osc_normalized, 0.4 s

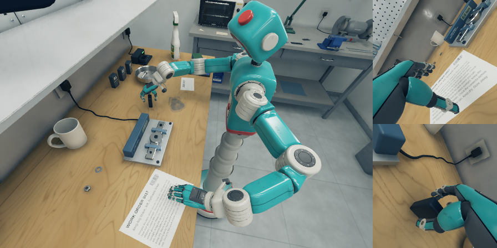R 447 14 1022, 0 0 -100, 94 33 0, 43, tips 10 4 82, 16 57 83, 4 58 82, -6 26 43, -14 26 39. L 208 439 1052, 39 -9 -92, -90 19 -40, 63, tips 10 8 81, 14 -70 82, 2 -70 83, -9 -70 80, -18 -69 68. Camera 201 623 1550, 7 -68 -73, -98 -17 6

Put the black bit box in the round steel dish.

[0.000, 0.000, 0.000, 0.000, 0.000, 0.000, 0.08, 0.000, 0.031, 0.000, 0.000, -0.041, 0.000, 0.000, -0.041, 0.000, 0.000, 0.000, 0.000, 0.000, 0.000, 0.000, 0.000, 0.000, 0.000, 0.000, 0.000, 0.000, -1.00, 0.000, 0.000, 0.000, 0.000, 0.000, 0.000, 0.000, 0.000, 0.000, 0.000, 0.000, 0.000, 0.000, 0.000, 0.000]
